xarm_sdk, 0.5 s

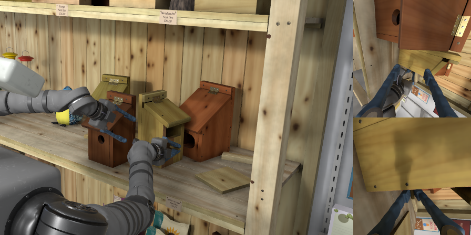R 872 82 1065, 98 5 -19, 19 1 98, 2. L 696 194 1164, 83 -10 -55, 55 -3 83, 70. Camera -342 -690 1599, 81 52 -27, 55 -83 5
right.set_servo_cartesian([872.3, 82.4, 1065.4, 101.1, 0.0, 93.1])
right.set_gripper_position(14)
left.set_servo_cartesian([696.0, 194.5, 1164.4, 123.5, 1.7, 84.4])
left.set_gripper_position(480)

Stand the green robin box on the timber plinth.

right.set_servo_cartesian([862.3, 64.3, 1065.3, 101.1, 0.2, 93.2])
right.set_gripper_position(0)
left.set_servo_cartesian([702.9, 192.7, 1148.7, 123.5, 2.2, 84.9])
